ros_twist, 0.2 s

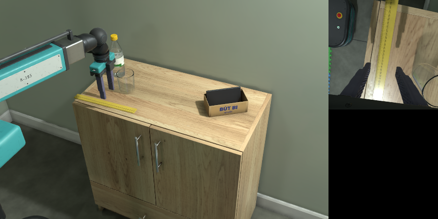R 619 -117 873, 0 -1 -100, 100 4 0, 60. Camera -553 -1040 1943, 68 38 -63, 45 -89 -4

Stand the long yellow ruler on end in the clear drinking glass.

twist: {linear: {x: 0.000, y: 0.021, z: -0.040}, angular: {x: 0.03, y: -0.02, z: 0.00}}
gripper: {position: 0.060}
